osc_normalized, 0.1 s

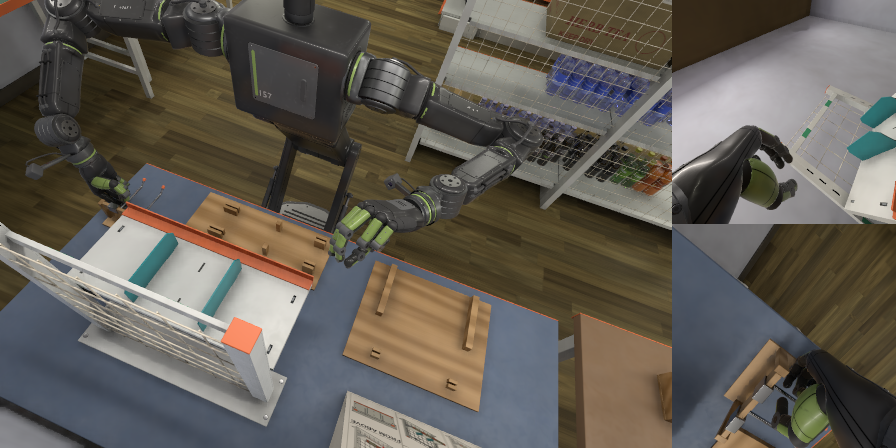R 380 -308 841, -1 87 -50, 1 -50 -87, 5, tips 17 32 106, 18 62 108, 6 43 74, -10 40 66, -22 39 60. L 458 282 1143, 83 -30 -48, -27 53 -80, 22, tips 15 -28 124, 24 -65 126, 6 -65 125, -10 -40 66, -21 -39 59. Base. Camera 734 313 1632, -55 -11 -83, -36 93 11

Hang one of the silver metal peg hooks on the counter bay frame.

[0.000, 0.000, 0.000, 0.000, 0.000, 0.000, 1.00, 0.000, 0.000, 0.000, 0.000, 0.000, 0.000, 0.000, 0.000, 0.000, 0.000, 0.000, 0.000, 0.000, 0.000, 0.000, 0.000, 0.000, 0.000, 0.000, 0.000, 0.000, 0.55, 0.000, 0.000, 0.000, 0.000, 0.000, 0.000, 0.000, 0.000, 0.000, 0.000, 0.000, 0.000, 0.000, 0.000, 0.000, 0.000, 0.000, 0.000]
